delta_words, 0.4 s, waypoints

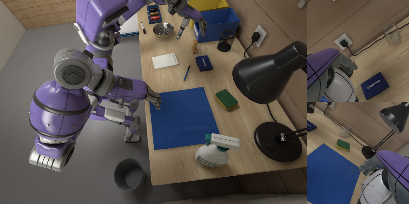R -88 406 248, 0 100 0, 99 0 10, 96, tips 15 -12 123, 21 106 124, 4 106 125, -13 107 122. L 132 449 633, 0 100 0, -99 0 -10, 96, tips 15 12 123, 21 -106 124, 4 -106 125, -13 -107 122. Camera 672, -8 85 52, 100 10 0

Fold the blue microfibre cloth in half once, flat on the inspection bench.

L close 11i496500500m500544485r500542494
